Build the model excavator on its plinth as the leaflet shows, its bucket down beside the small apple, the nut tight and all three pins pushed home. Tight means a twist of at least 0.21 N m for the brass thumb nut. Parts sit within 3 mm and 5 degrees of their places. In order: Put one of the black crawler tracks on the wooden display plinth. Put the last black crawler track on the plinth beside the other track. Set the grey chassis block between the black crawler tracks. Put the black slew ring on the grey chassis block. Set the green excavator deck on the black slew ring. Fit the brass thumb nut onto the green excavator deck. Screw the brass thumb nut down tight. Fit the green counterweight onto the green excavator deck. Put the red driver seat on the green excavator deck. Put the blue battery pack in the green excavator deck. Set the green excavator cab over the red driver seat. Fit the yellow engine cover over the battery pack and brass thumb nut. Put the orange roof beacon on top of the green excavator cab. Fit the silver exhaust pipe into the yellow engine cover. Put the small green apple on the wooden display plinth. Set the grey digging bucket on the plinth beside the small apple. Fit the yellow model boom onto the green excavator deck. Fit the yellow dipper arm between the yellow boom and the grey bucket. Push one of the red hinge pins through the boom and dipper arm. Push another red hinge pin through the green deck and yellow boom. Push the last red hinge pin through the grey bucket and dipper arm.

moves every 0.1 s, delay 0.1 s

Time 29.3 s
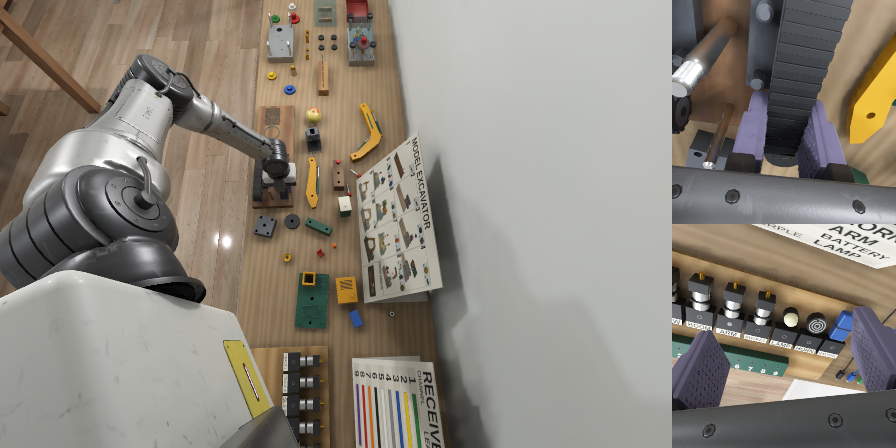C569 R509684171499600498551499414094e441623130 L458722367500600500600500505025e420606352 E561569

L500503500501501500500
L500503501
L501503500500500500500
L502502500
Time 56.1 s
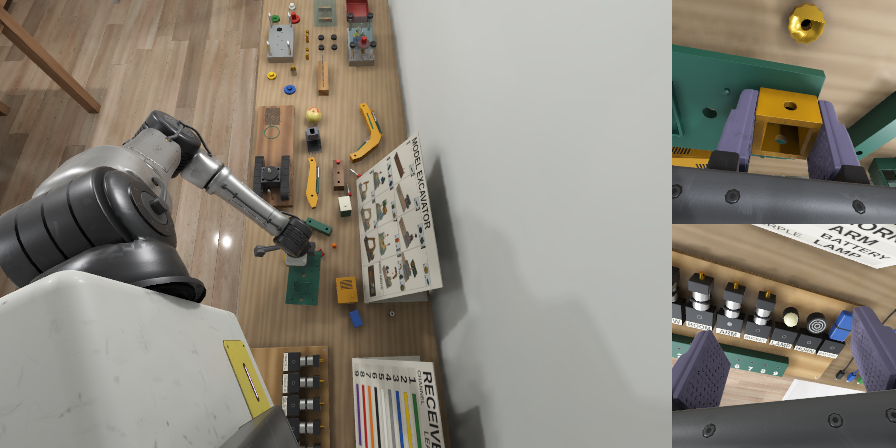C569 R509684171499600498551499414094e441622130 L473716314500600500505500600039e415620342 E561569

L479482555
L479484556
L479484557500499500500
L478484557500498500500
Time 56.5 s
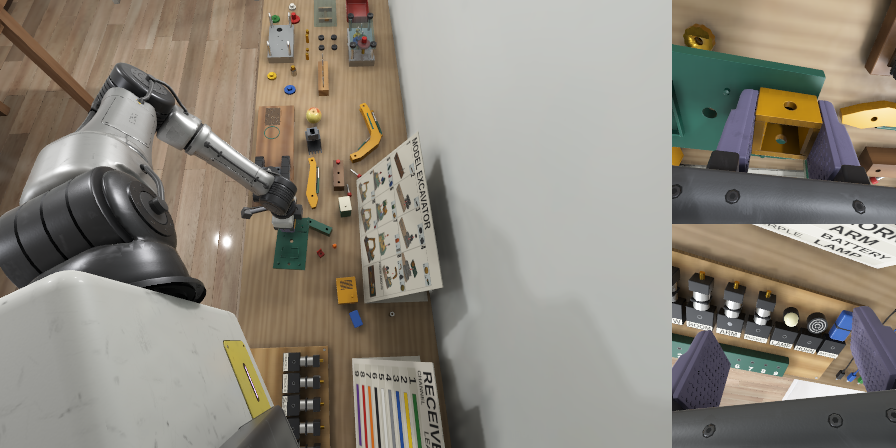C569 R509684171499600498551499414094e441622130 L464709338500600500504500600039e410602350 E561569

L478485557500498500500
L478487557500498500500
L479489557500497500500
L479491557500497500500
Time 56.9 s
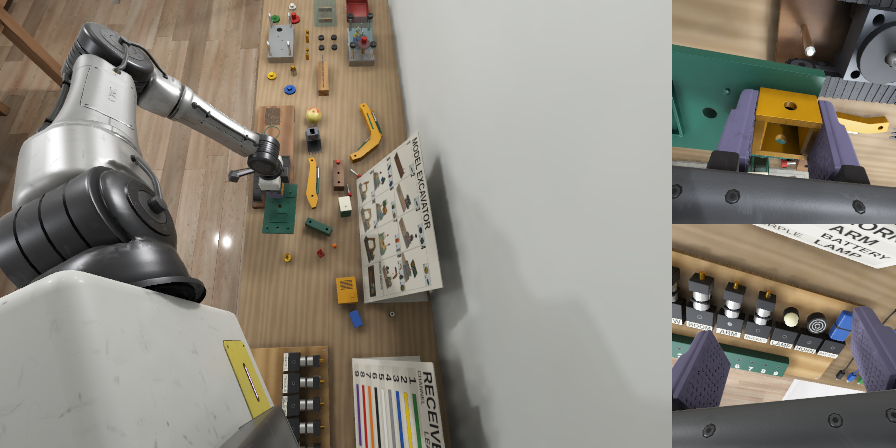C569 R509684171499600498551499414094e441622130 L454703363500600500501500600039e408590354 E561569

L479496554500497500500
L481500550
L485503541500498500500
L488504532
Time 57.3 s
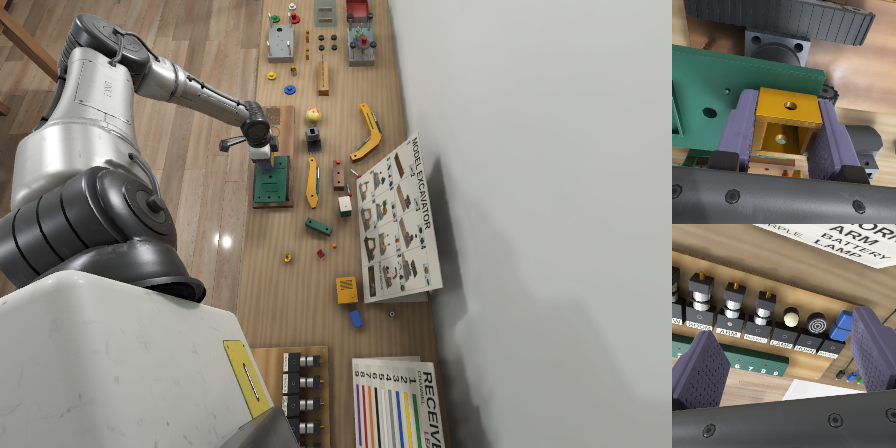C569 R509684171499600498551499414094e441622130 L446703385500600500497500600039e409590354 E561569

L491503521501499500500
L495502513
L498502505
L499501501
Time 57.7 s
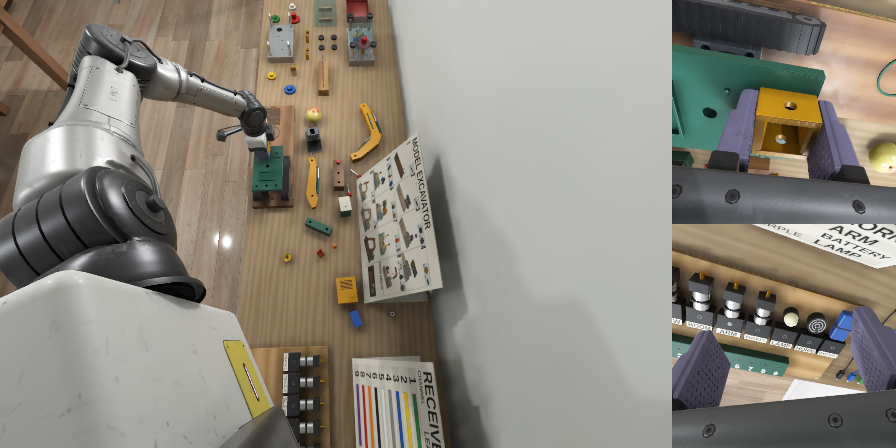C569 R509684171499600498551499414094e441622130 L444704391500600500496500600039e410593354 E561569

hold
hold
hold
L500502500
L500504500500499500500
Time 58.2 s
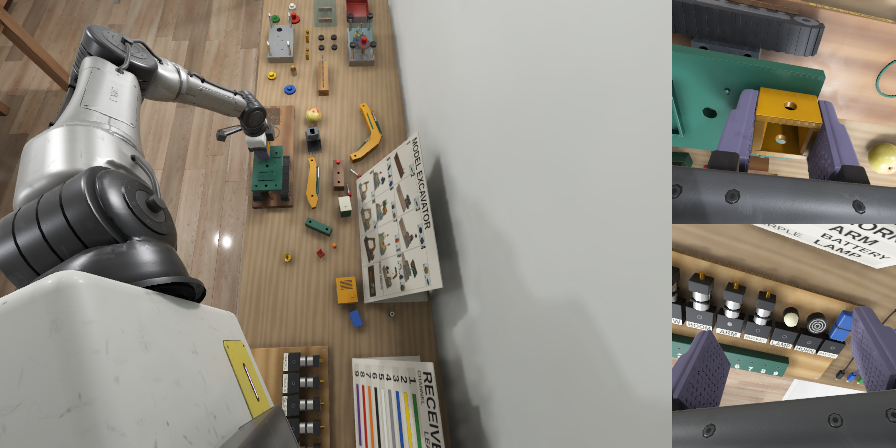C569 R509684171499600498551499414094e441622130 L443704391500600501496499600039e410593354 E561569

L500505500
L500505500
L500505500
L500505500
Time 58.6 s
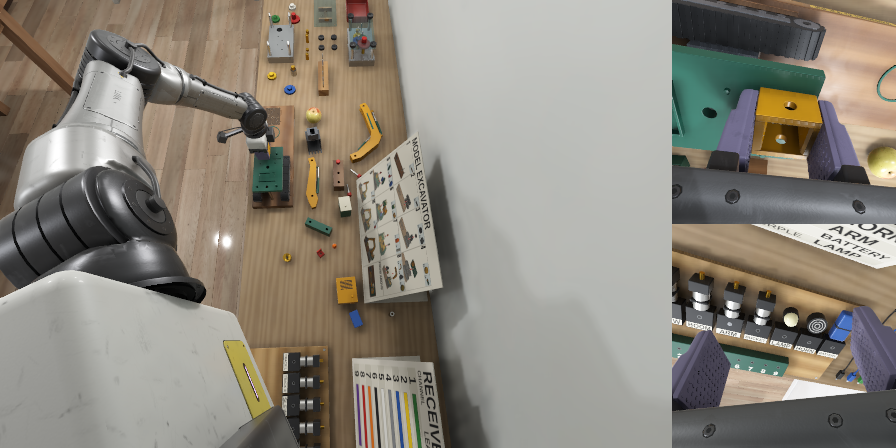C569 R509684171499600498551499414094e441622130 L443707391500600501495499600039e411596353 E561569

L500505500e504503501
L500505500
L501505500
L500506500
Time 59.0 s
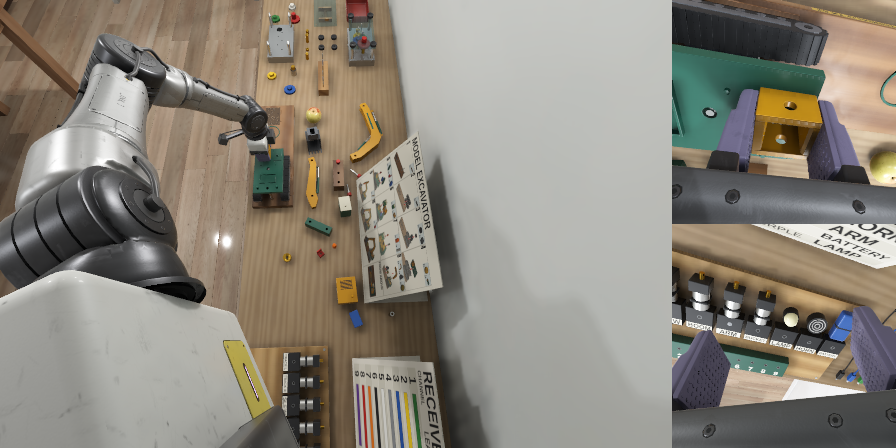C569 R509684171499600498551499414094e441622130 L443709391500600501495499600039e412597353 E561569

L500505500
L500505500
L500505500
L500505500
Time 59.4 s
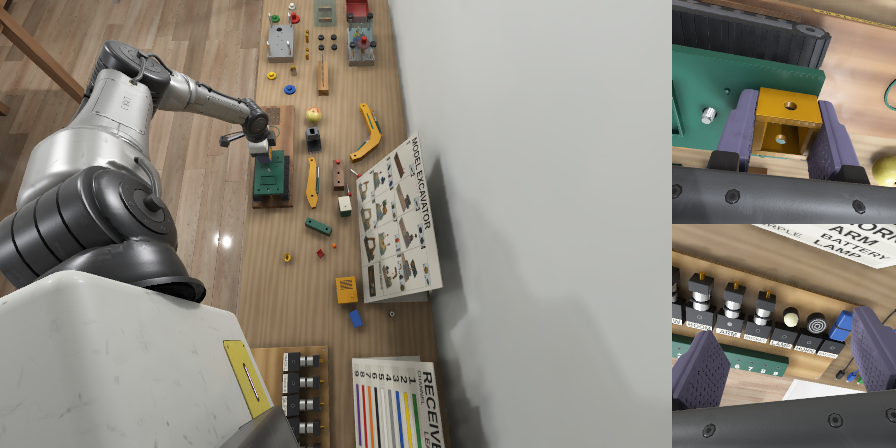C569 R509684171499600498551499414094e441622130 L443711391500600501495499600039e413600352 E561569

hold
hold
hold
L499501500500500500510
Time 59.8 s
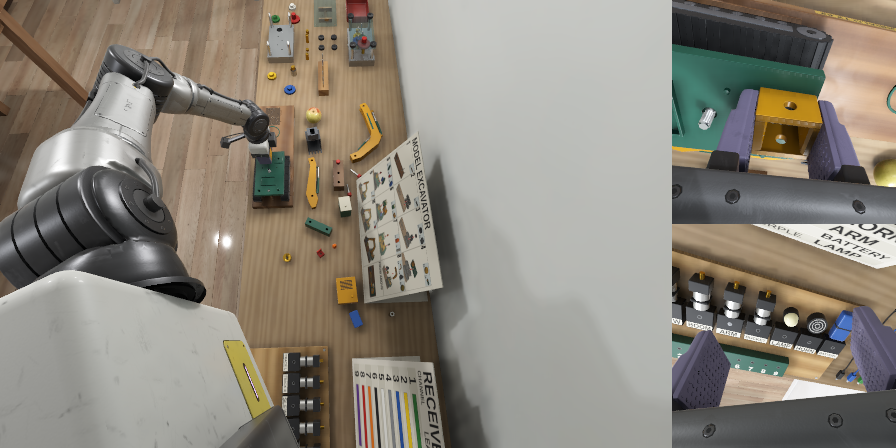C569 R509684171499600498551499414094e441622130 L443712391500600500495500600039e413600352 E561569

L499501500500500500509
hold
hold
hold
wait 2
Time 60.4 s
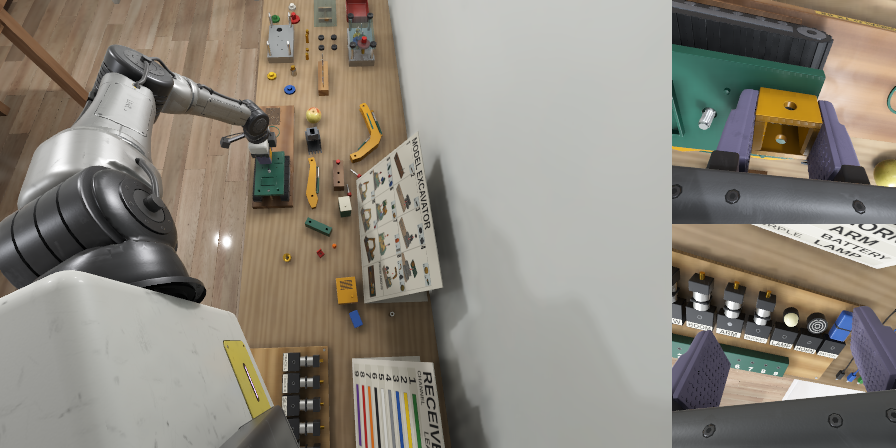C569 R509684171499600498551499414094e441622130 L443712391500600500495500600040e413601352 E561569

L500501500
L500498500
L500494500
L500487500
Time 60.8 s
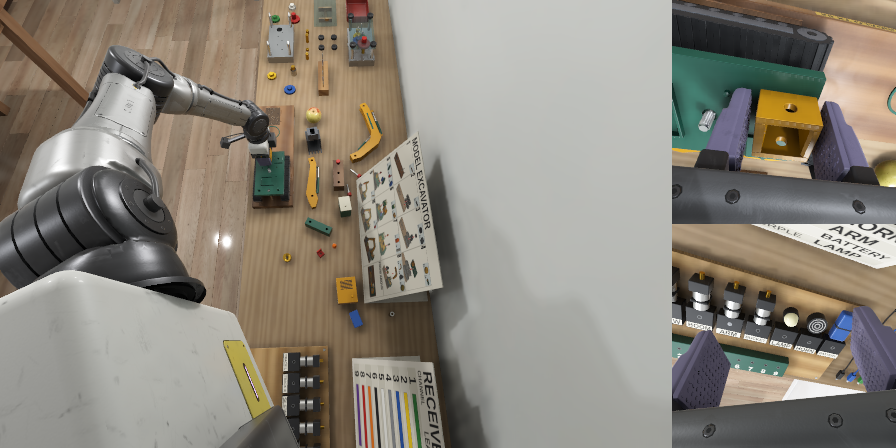C569 R509684171499600498551499414094e441622130 L443712391500600500495500600048e413600352 E561569

L501479499
L502473493
L503470485500499500500
L506473472500495500500
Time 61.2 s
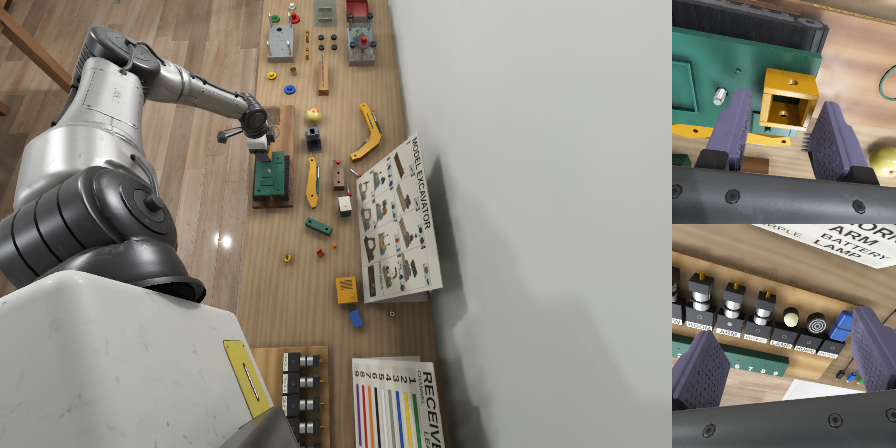C569 R509684171499600498551499414094e441622130 L444702389500600501495499600048e409588355 E561569

L509480459500489500500
L512490450499482499500
L512500446499476499500
L512506445499471500500
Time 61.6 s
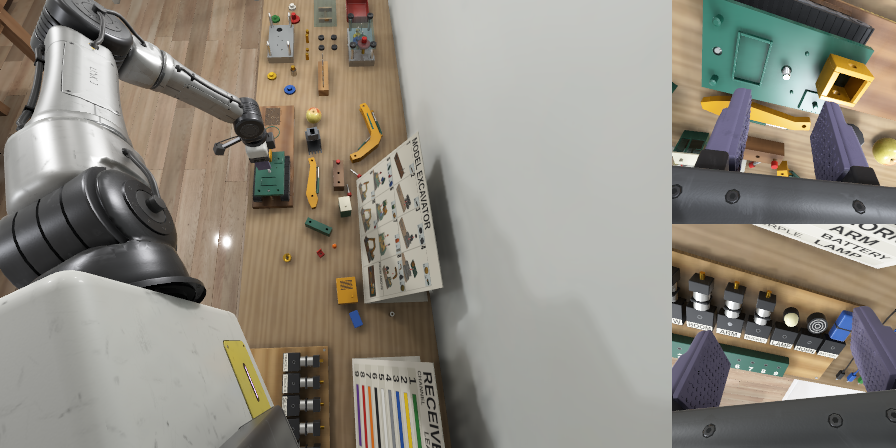C569 R509684171499600498551499414094e441622130 L448695371500600501475499597048e406580355 E561569

L513511445499467500500
L513516446500465500500
L512521445500464500500
L513525443499464500500e498541486
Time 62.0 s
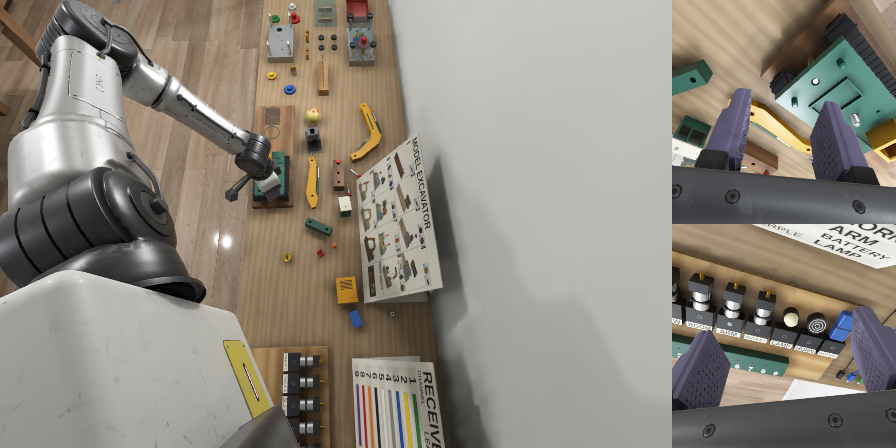C569 R509684171499600498551499414094e441622130 L453700347500600501432499573048e406590353 E561569

L513528444499467500500
L512529445500470500500
L511529449500477499500
L510528455500484499500
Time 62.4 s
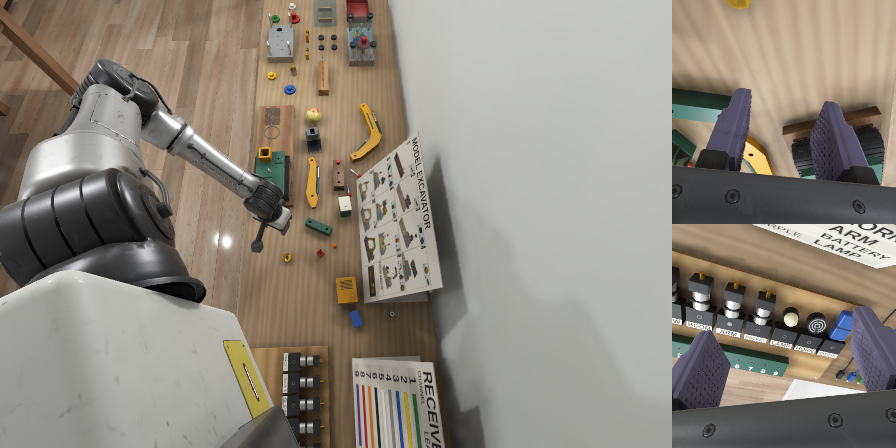C569 R509684171499600498551499414094e441622130 L459712323500600500406500534048e405611343 E561569

L508524465500491500500
L506520475
L503515487500499500500
L501510494
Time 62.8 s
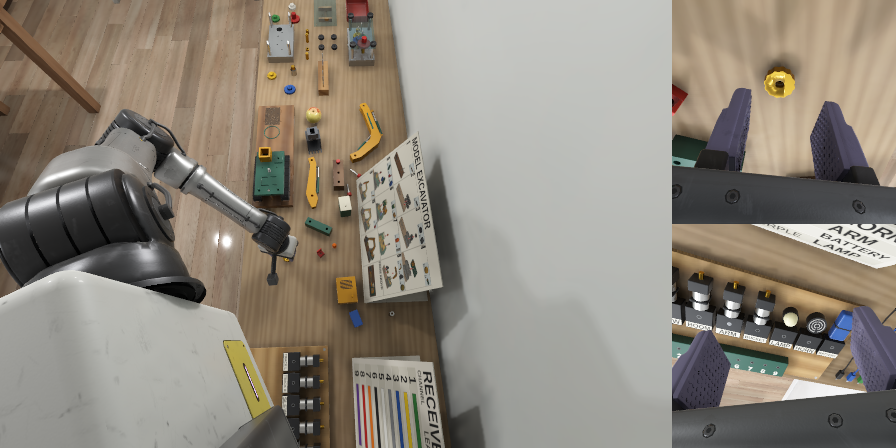C569 R509684171499600498551499414094e441622130 L462722309500600500403500523048e406623334 E561569

L500505498
hold
hold
hold
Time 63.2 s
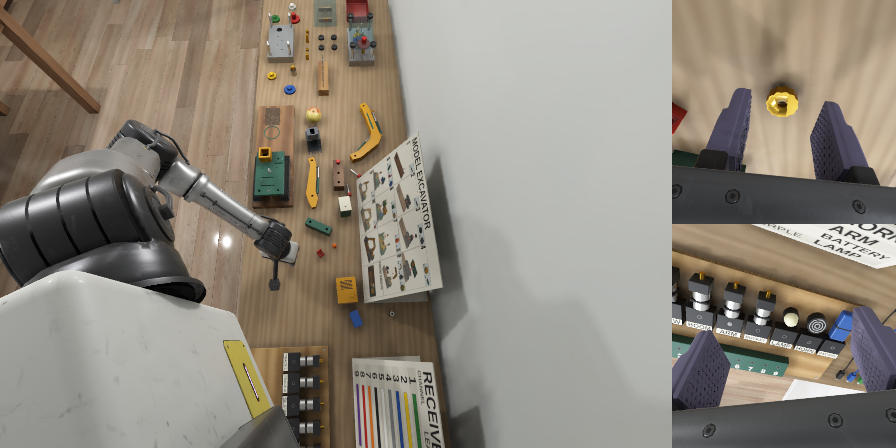C569 R509684171499600498551499414094e441622130 L462724308500600500403500523048e407624334 E561569

L500504502500500500496
L500509503
L501513504
L501515505
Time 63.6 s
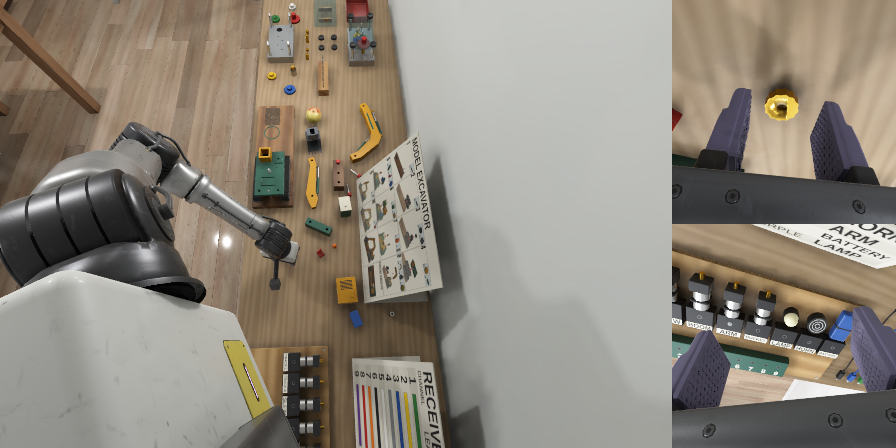C569 R509684171499600498551499414094e441622130 L462728309500600500403500523044e408626332 E561569

L501513504e507505499
L501508503
L501504502
hold
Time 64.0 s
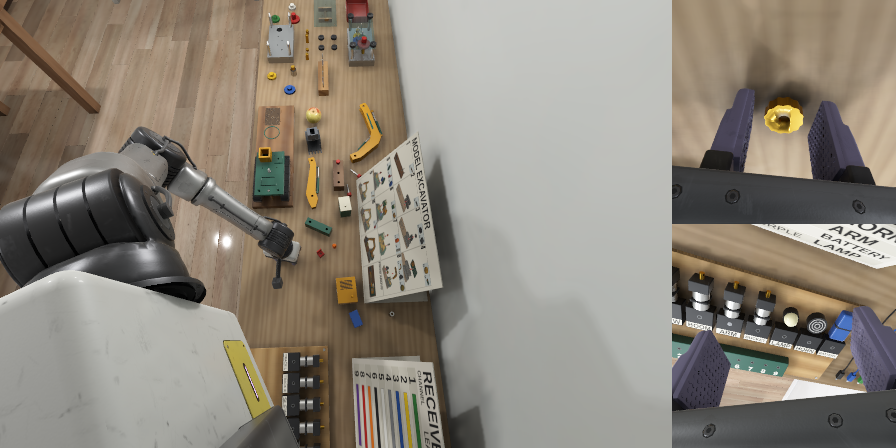C569 R509684171499600498551499414094e441622130 L463732311500600500403500523044e410627332 E561569

hold
hold
L500499500500500500472
hold
hold
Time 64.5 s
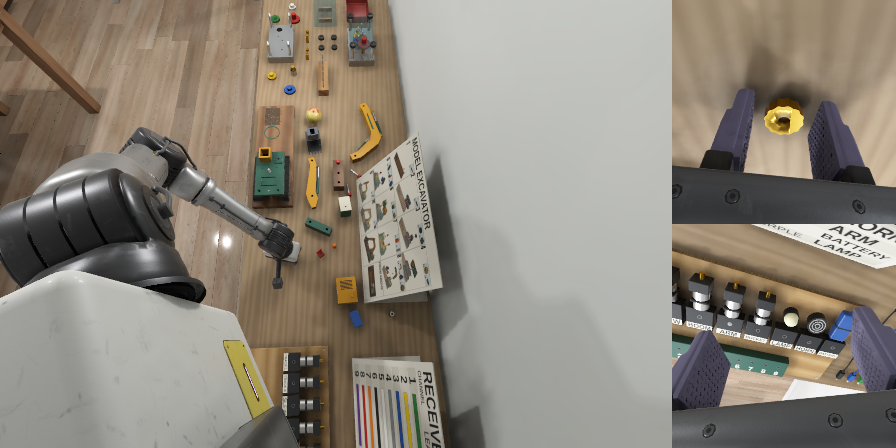C569 R509684171499600498551499414094e441623130 L463732310500600500403500523044e410627332 E561569

hold
hold
hold
hold
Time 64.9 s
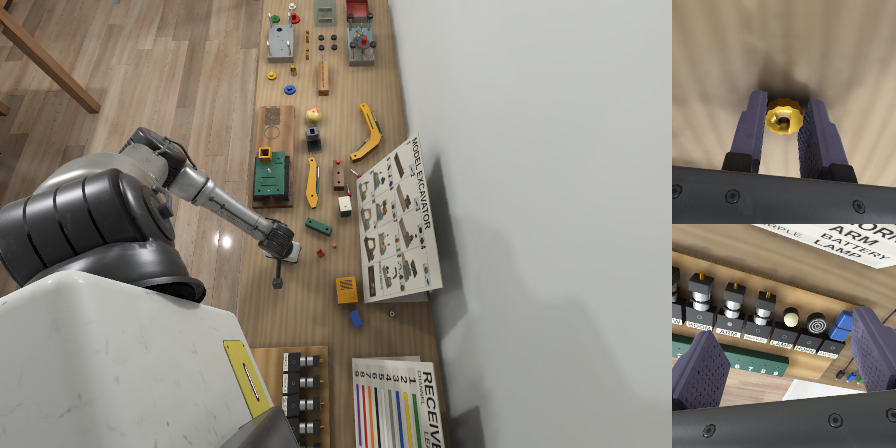C569 R509684171499600498551499414094e441623130 L463732311500600500403500523027e410627332 E561569

hold
L500500501
L499497502
L499492505500498500500
L497486513500494500500
L495481522500490500500
